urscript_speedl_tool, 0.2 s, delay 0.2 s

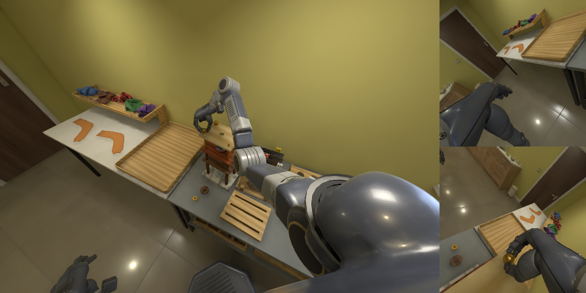R -78 459 562, 0 100 0, -100 0 8, 16, tips 16 29 124, 24 61 126, 7 60 125, -10 43 56, -22 42 51. L -380 606 27, -9 99 10, 67 13 -73, 96, tips 15 12 123, 21 -106 124, 4 -106 125, -13 -107 122, -28 -104 102. Base. Head -26 46. Camera 860, 0 72 70, 100 0 0

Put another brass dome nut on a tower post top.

speedl(in_tool([-0.004, 0.000, 0.012, 0.00, 0.00, 0.00]), a=5) # right
rq_move(252) # right
set_thumb([0.000, 0.000, 0.000]) # right
set_index([0.000, 0.000, 0.000]) # right
set_middle([0.000, 0.000, 0.000]) # right
set_ring([0.000, 0.000, 0.000]) # right
set_little([0.000, 0.000, 0.000]) # right
speedl(in_tool([0.000, 0.000, 0.000, 0.00, 0.00, 0.00]), a=5) # left
rq_move(0) # left
set_thumb([0.000, 0.000, 0.000]) # left
set_index([0.000, 0.000, 0.000]) # left
set_middle([0.000, 0.000, 0.000]) # left
set_ring([0.000, 0.000, 0.000]) # left
set_little([0.000, 0.000, 0.000]) # left
set_base([0.000, 0.000, 0.00])
set_head([0.00, 0.00])
